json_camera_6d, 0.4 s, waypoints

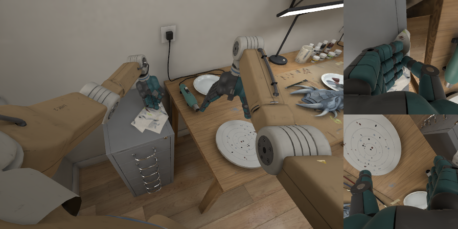R 237 -32 707, 0 66 75, -91 -31 28, 156, tips 0 -96 181, 43 93 184, 14 93 184, -14 93 184, -43 93 184. L -94 -78 941, 23 58 78, 93 -36 -1, 0, tips 0 15 179, 43 -5 183, 14 -5 183, -14 -5 183, -43 -5 183. Camera 678, 0 -65 -76
{"right": {"position": [0.237, -0.032, 0.707], "rotation": [-0.418, 0.685, -0.597, -0.909, -0.314, 0.276], "gripper": 0.156, "thumb": [0.000, -0.096, 0.181], "index": [0.043, 0.093, 0.184], "middle": [0.014, 0.093, 0.184], "ring": [-0.014, 0.093, 0.184], "little": [-0.043, 0.093, 0.184]}, "left": {"position": [-0.094, -0.078, 0.941], "rotation": [-0.277, -0.728, 0.627, 0.932, -0.362, -0.008], "gripper": 0.000, "thumb": [0.000, 0.015, 0.179], "index": [0.043, -0.005, 0.183], "middle": [0.014, -0.005, 0.183], "ring": [-0.014, -0.005, 0.183], "little": [-0.043, -0.005, 0.183]}}

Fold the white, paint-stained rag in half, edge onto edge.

{"right": {"position": [0.237, -0.032, 0.707], "rotation": [-0.418, 0.685, -0.597, -0.909, -0.313, 0.276], "gripper": 0.156, "thumb": [0.000, -0.096, 0.181], "index": [0.043, 0.093, 0.184], "middle": [0.014, 0.093, 0.184], "ring": [-0.014, 0.093, 0.184], "little": [-0.043, 0.093, 0.184]}, "left": {"position": [-0.105, -0.074, 0.942], "rotation": [-0.335, -0.714, 0.615, 0.916, -0.399, 0.036], "gripper": 0.000, "thumb": [0.000, -0.007, 0.169], "index": [0.043, 0.005, 0.179], "middle": [0.014, 0.005, 0.179], "ring": [-0.014, 0.005, 0.179], "little": [-0.043, 0.005, 0.179]}}
